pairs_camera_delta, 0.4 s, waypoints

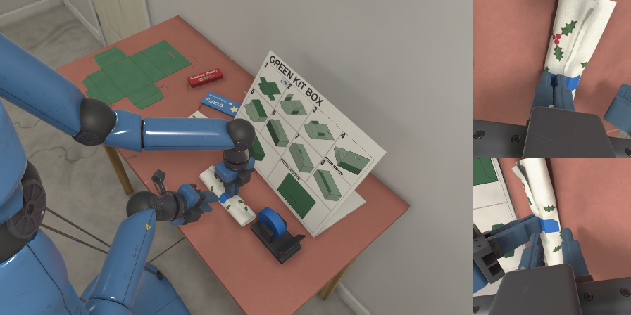R -71 117 982, 56 4 83, -54 77 33, 26. L -13 90 1033, -8 64 77, -78 44 -45, 6. Camera 919, 0 -59 -81

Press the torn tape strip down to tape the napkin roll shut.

R: position x=-9 y=+8 z=-33 rotation rx=-2.0 ry=-1.8 rz=+1.3 grip=+13 | L: position x=-1 y=+2 z=+3 rotation rx=+0.1 ry=-0.1 rz=+0.1 grip=+2
